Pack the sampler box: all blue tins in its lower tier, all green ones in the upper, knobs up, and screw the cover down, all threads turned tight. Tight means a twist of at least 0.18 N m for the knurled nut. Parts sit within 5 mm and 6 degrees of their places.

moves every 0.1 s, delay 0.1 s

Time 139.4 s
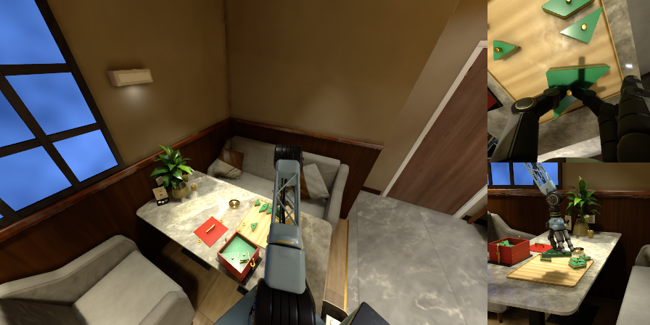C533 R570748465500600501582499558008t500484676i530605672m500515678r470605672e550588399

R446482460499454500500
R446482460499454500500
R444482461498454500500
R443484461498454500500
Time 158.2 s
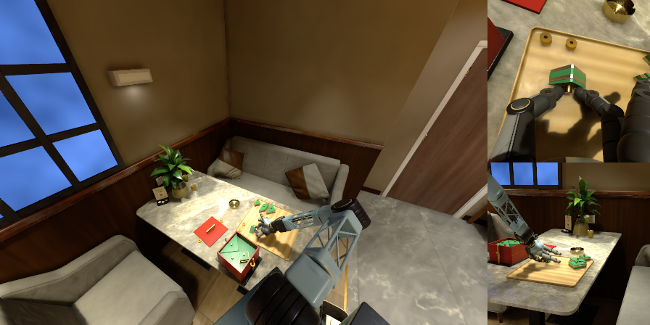C533 R530782448447576538543486589019t500478675i530621660m500521678r470625657e618640369

Rt500497501
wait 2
R498503501t500500501i500503497m500498499
R498505502t500504499i500501499m500493498r500496503
R498505503t500507498i500497502m500488496r500493506
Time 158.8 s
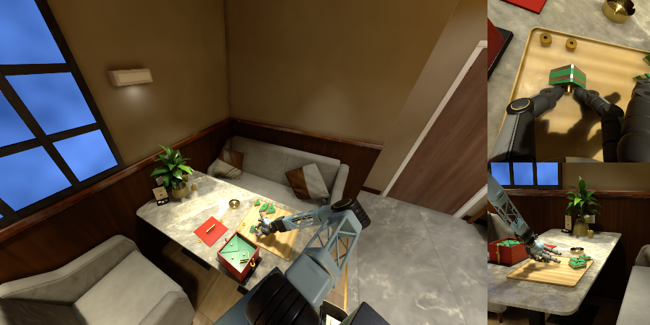C533 R529782448447576538543486589019t500478675i530621660m500520678r470625657e618640369

R498505503i500493505m500491497r500493506
Rt500507498i500493505m500491497r500492506
Ri500496503r500492506
Rm500491497r500492506
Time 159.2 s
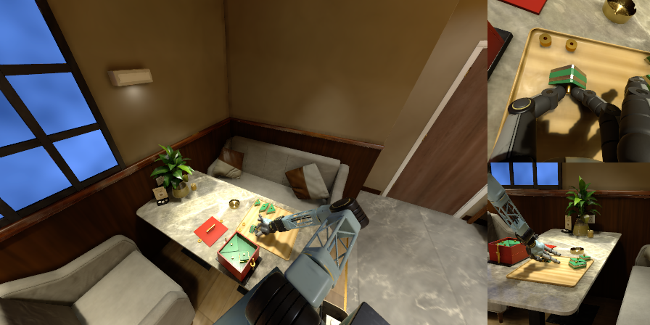C532 R529782449447576537543486589009t500482674i530610669m500514676r470617663e617640370

Rt500506499i500501499r500492505
Rr500492505
Rr500492505
Rt500507498i500503498m500491497r500492505
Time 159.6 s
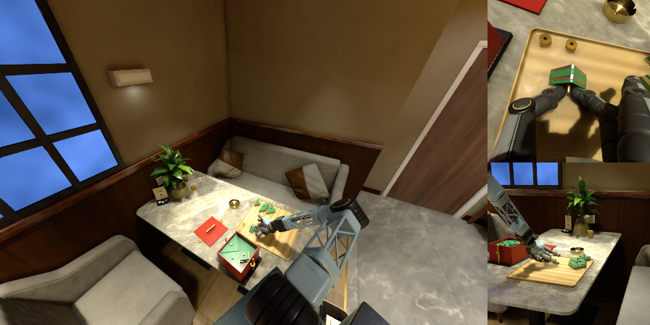C532 R529782449447576537543486589008t500482674i530605672m500513676r470607670e617640370

R499503501
R499502501
R499501501
R499499501
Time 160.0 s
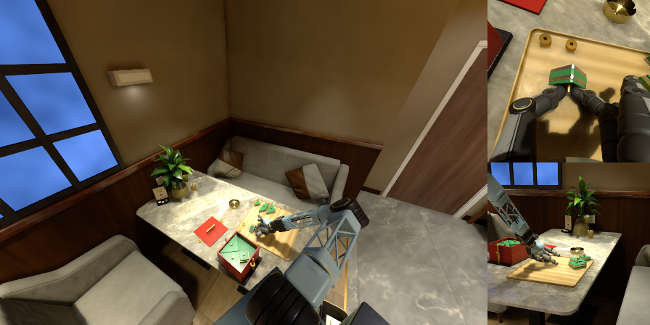C532 R528782449447576538543486589008t500483674i530605672m500514676r470599675e617640370

R499495501
R499492500t500505498i500503498m500492497r500500499
R501488499498500497500t500502500m500496499
R502486499496500493500t500501500i500504497m500497499r500501499
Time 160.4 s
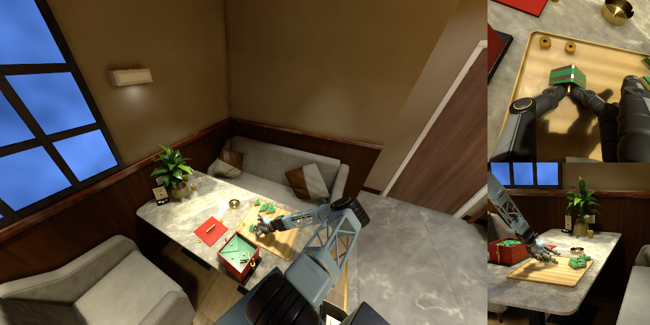C533 R528780449448576538544486589008t500483675i530605672m500514676r470598675e617639370

R503486500495500490500t500502500i500505496m500496499r500501499
R502489498493500489500t500503499i500505497m500497499r500499500
R503491498492500487500t500504499i500504497m500496499r500498501
R503492499492500487500t500500502i500520485m500503503r500526483
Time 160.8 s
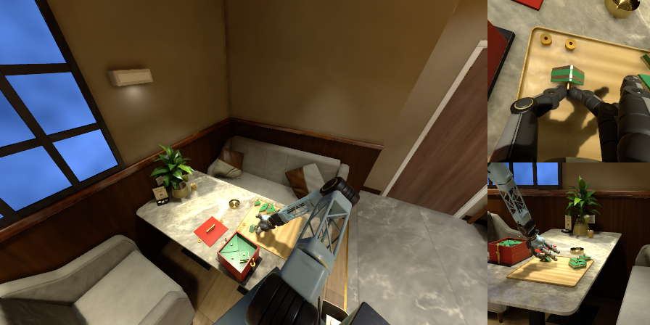C533 R530776448457584533542487590002t500484674i530605672m500510675r470599674e605621380

R502493499493500488500t500501502m500502503
R503494498493500488500t500501502m500500503
R503495499493500488500t500504501m500497501r500507494
R502496500493500488500t500505500m500495500
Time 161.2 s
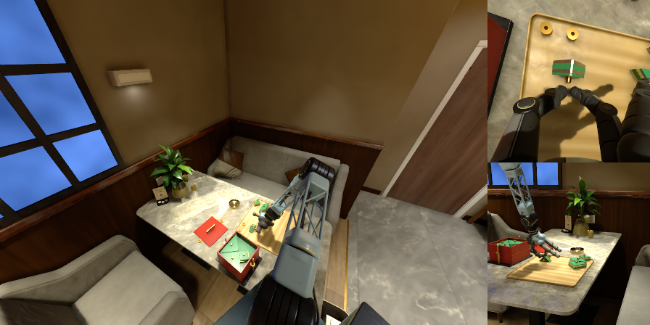C533 R531773447473593523540489591001t500486676i530622660m500511678r470623658e581604393

R502496499493499488500t500504499i500502498m500495498
R503496498494499489500t500507497i500499501m500489495r500497502
R503496499494500488500t500511495i500494505m500484492r500493506
R503497498493500488500i500491507r500492506
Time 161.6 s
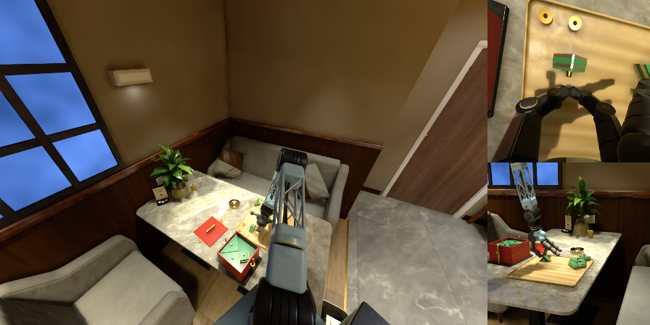C533 R533772446487598515538491592000t500489676i530621660m500508678r470622659e555594400

R502497499493500488500i500491507r500492506e425496507
R503498498493500488500i500492506r500492506
R504498498493500488500i500492505r500492505e434505501
R503498498493500487500r500492505e435509499
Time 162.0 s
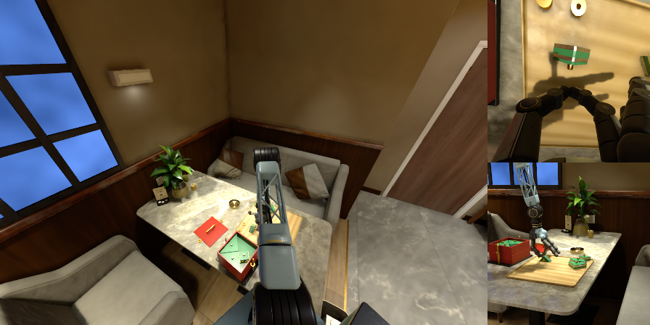C533 R535771445502600506537493592000t500490676i530611668m500508678r470613666e527593403

R504499498492500485500i500496503r500492505
R504500497491500484500i500494503r500492505e430522495
R504501497490500483500i500495503r500492505e437528494
R506501497489500481500i500501499r500493504e441533492
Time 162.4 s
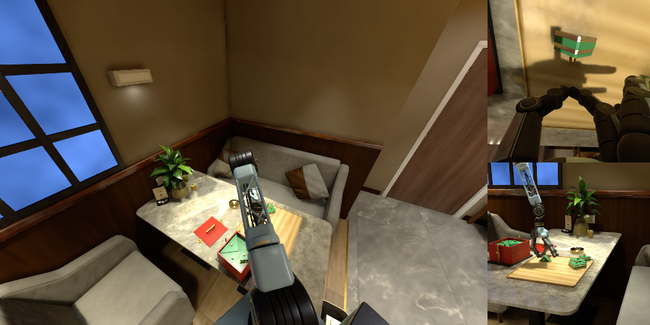C533 R537771444521598495537497593000t500490676i530604673m500508678r470603673e503598402

R507503495486499475500r500496502e440548491
R507505495483499470500e446560490
R507505496484499470500r500499500e455567490
R507505497486500474500r500498500
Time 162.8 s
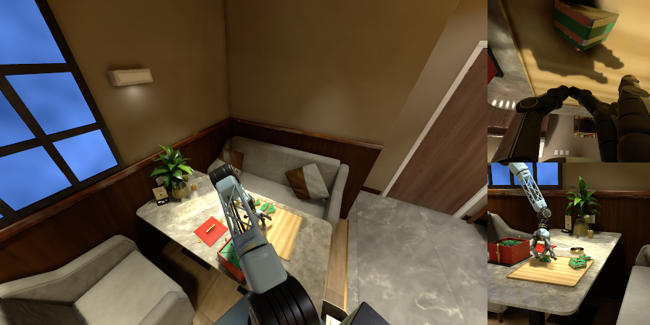C533 R540771442548585480536502593000t500490676i530602674m500508678r470597675e481615399

R505506497490500482500
R503506497494499488500r500498501
hold
hold
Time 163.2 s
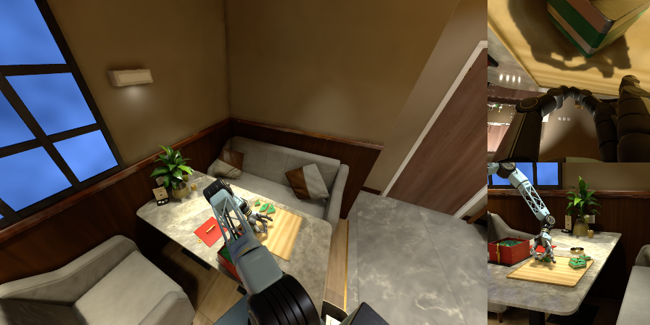C533 R543774440569565469537505593000t500490676i530603673m500508678r470595676e472635396

hold
hold
R501496500501501502500t500508496i500506496m500486494r500501499
R501490500502501505500t500501498i500509494m500495497r500510495
R501486500505498509500t500491500i500516488m500508500r500517491
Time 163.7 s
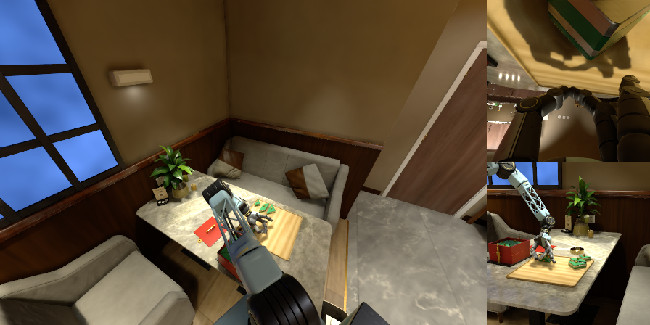C533 R543774440569565469537505593000t500490676i530603673m500508678r470595676e472636395

R501486500507494513500t500486500i500521483m500515500r500522487
R499486500507486517500t500487501m500514501r500518488
R499486501506477519500i500514489r500512490
R499487501504468519500r500507494
